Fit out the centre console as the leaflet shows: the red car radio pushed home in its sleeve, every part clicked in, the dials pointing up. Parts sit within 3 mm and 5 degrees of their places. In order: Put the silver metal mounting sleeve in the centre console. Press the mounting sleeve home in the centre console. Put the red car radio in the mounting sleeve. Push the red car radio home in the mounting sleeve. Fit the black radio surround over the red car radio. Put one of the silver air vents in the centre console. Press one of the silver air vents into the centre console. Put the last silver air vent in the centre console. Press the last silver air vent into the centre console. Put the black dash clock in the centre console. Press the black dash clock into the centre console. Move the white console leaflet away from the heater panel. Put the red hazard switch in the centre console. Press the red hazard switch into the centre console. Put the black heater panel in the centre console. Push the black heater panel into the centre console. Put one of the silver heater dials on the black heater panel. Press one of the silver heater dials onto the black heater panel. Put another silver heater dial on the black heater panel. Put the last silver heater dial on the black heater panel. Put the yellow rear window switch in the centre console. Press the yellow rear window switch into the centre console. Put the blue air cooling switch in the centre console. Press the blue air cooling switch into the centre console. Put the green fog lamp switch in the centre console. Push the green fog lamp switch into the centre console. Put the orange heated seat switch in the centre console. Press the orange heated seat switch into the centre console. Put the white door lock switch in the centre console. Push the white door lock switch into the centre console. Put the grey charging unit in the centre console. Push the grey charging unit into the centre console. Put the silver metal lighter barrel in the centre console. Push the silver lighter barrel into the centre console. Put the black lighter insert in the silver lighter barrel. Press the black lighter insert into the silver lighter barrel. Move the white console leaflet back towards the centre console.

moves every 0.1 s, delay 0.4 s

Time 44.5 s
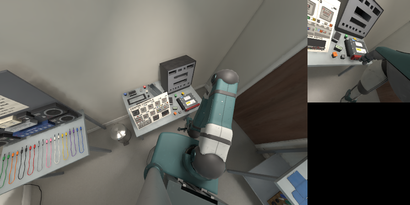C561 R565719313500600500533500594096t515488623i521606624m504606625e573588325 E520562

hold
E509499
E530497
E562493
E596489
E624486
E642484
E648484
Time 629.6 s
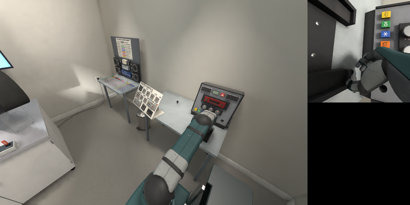C534 R635691416553584485504515599042t523523622i521580626m504580625e558598341 E450536

Rt481478501
R503523504t479476500
Rt486485501i500494500m500494500
Rt492491501i500488500m500488500
Rt493493501i500488500m500488500
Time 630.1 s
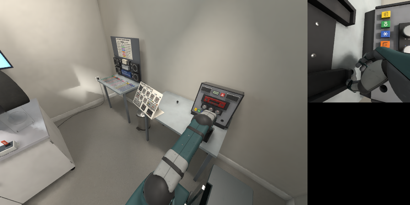C534 R635691416552584485505515599042t522522623i521580626m504580625e559598340 E450536

R503523504t493494502i500500499m500501500
Rt493498502i500501499m500503499
R501523506t492498502m500504499
hold
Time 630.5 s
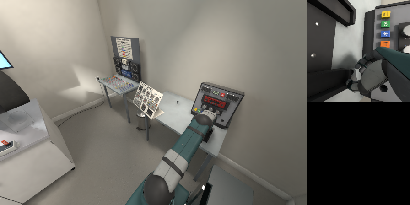C534 R635691416552584485505515599033t523523622i521571626m504572626e559598341 E450536

R501523507
hold
R501523507
hold
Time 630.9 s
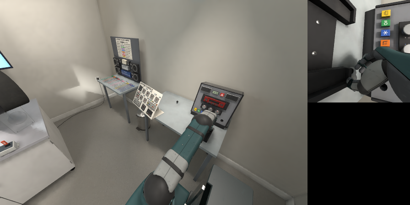C534 R635691416552584485505515599031t524525621i521571625m504573625e559597341 E450536

hold
hold
hold
hold
hold
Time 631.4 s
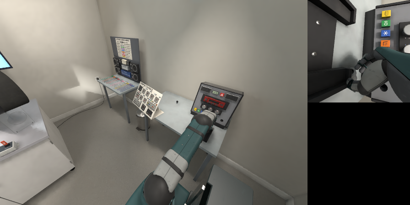C534 R635691417552584485504515599033t523524621i521571625m504573625e558598341 E450536

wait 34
R501521506
R501517506
R501511507501499499500
R501502506
R501492506
R499483504
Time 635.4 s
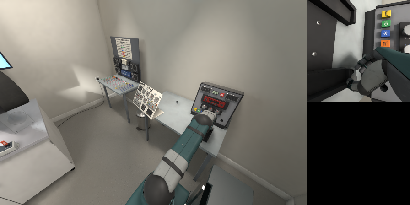C534 R635691416552584485504515599033t523524621i521571625m504573625e558598341 E450536

R496476504t498503500i500496500m500497500
R496483503t500505500m500496500
Rt499503501i500497501m500496501
R499500501i500497501m500496501
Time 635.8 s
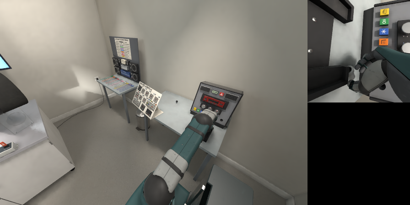C535 R634689416553584485504515599034t517523623i521571625m504573625e556596339 E450536

Rt499502500i500497500m500496500
R500500499m500499499
R501501499t501511498i500493498m500496499
R489496507503503503500t500500501i500501500m500501500
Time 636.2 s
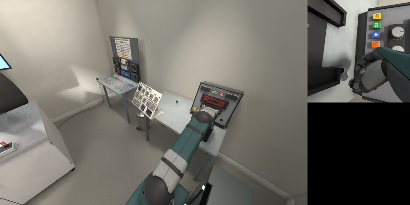C535 R633683417553584486504514599027t516526624i521567625m504569625e555592339 E450536

R470487518508507507500t501505499i500496499m500498500
R455483524511510510500t500497501i500502501m500501501
R450485523512512512500t500506499i500497500m500498500
R448488521512513514500t499497501i500503501m500499500
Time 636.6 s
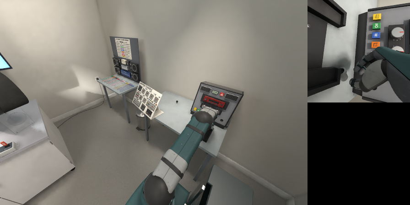C535 R633683417553584486504514599017t515532623i521562624m504565625e555592339 E450536

R446490519512514515500
R445492516512515517500
R446495512513516518500t500498500
R450499508513517518500
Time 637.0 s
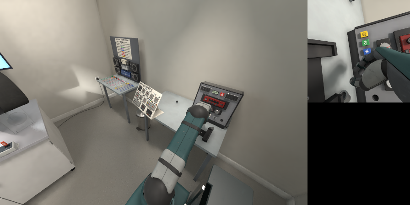C535 R614677427538592493518500598015t516533624i521561625m504565625e548584340 E450536

R455503506513517518500
R463504505513517517500
R470505504514517517500
R477506503515517516500
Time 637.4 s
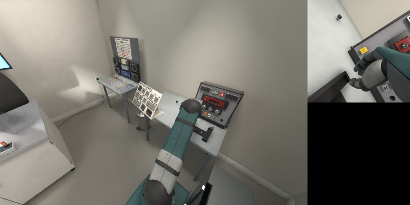C535 R591674433514599506541489590020t515529624i521564625m504565625e539575341 E450536

R483506503517517515500
R487506504517517515500
R489507505517516516500
R489508504516515517500
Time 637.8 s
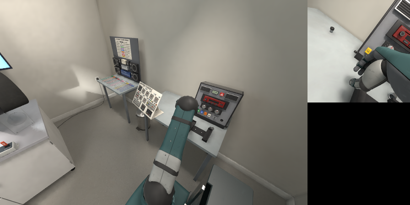C535 R576676435493597525566486574020t515529624i521564625m504565625e533571341 E450536

R488508502515515518500
R488509501514514518500
R488512499512512517500
R491515499508509514500
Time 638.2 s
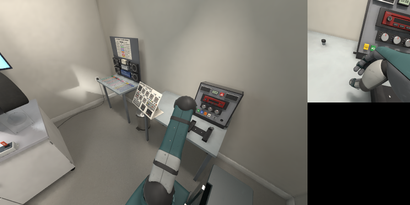C535 R570678438481584551584487552020t515529624i521564625m504565625e532572342 E450536

R495516500505505508500
R497517500502502504500
R499516499
R500514499500500500500
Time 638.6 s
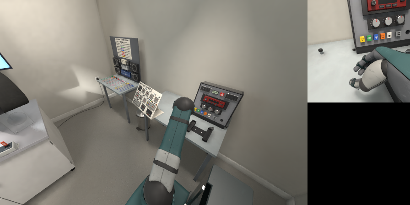C535 R564682439473567569594502534020t515529624i521564625m504565625e531575345 E450536

R500511499
R500509499
R500507499
R500505500
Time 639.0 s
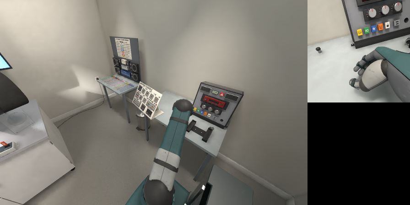C535 R563689439472564572595507531020t515529624i521564625m504565625e532580348 E450536

hold
R500500500
hold
Rt500499500i500502500m500501500
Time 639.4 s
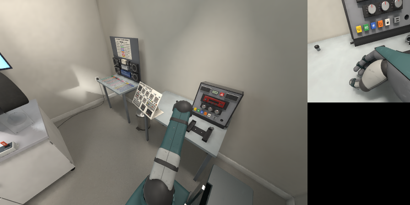C535 R563692438472564572595506531020t515529624i521564625m504565625e532583349 E450536

Rt500487500i500513500m500513500
Ri500513500
hold
hold
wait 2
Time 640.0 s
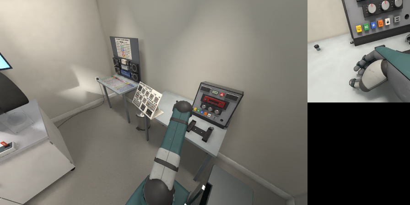C535 R563692439472564572595506531026t515526624i521568626m504568625e532584349 E450536

R501498497
R503494492500501500500
R504491489
R505490489500501499500
R504490489
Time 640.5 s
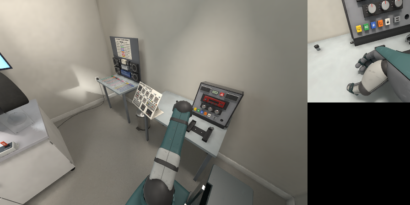C535 R563692439472564572595506531046t515516624i521578625m504578625e532584349 E450536

R503491489499501499500
R502493491
hold
R500499499
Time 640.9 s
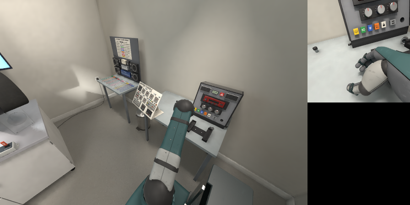C535 R565689435474564572595506529046t515516624i521578625m504578625e533580347 E450536

hold
Rt500502500i500499500m500499500
R503493501496498498500t500506500i500495500m500495500
R508482503489494494500
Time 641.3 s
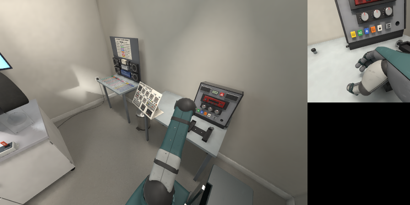C535 R566686431475565572596505529046t515516624i521578625m504578625e533577345 E450536

R511476504483490491500i500495500m500495500
R511477504482487489500t501503500m500499500
R514477505482485488500t501510498i500493498m500497499
R519473506481484488500t500503500i500497500m500499500
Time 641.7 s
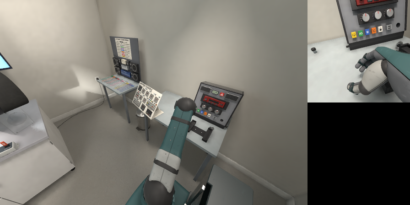C535 R567685431475568569595504531040t515520624i521575625m504575625e533576344 E450536

R524467501480484489500t500498500i500501500
R527463493480484491500
R522470490484488495500
R511485494
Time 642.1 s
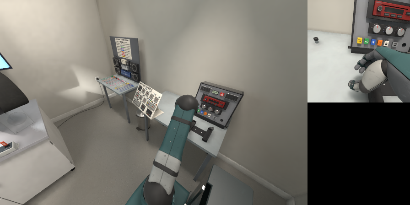C535 R573675432477587543588499548028t516527623i521568624m504571625e532569339 E450536

hold
R500501500500500500500
hold
B498500503
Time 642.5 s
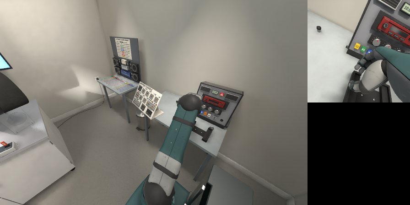C535 R582663429481597516577505564033t515523624i521571625m504571625e533565335 E450536

B492500513
B485500526
R500499499 B477499540
R499500500 B471499551
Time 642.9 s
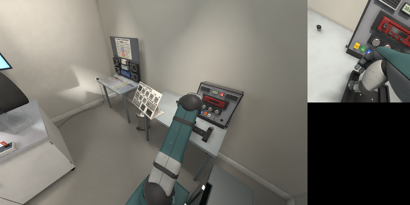C535 R582663429481597516577505564033t515523624i521571625m504571625e534565335 E450536

B465498560
R500500500 B460498568
B457497573
B455497577
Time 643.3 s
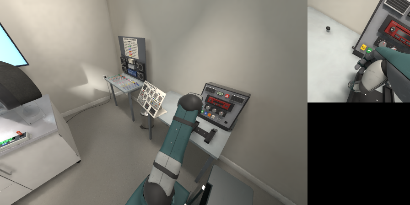C535 R582663429481597516577505564033t515523624i521571625m504571625e534565335 E450536

R499500500 B455497577
B456497576
B459497572
B462497565
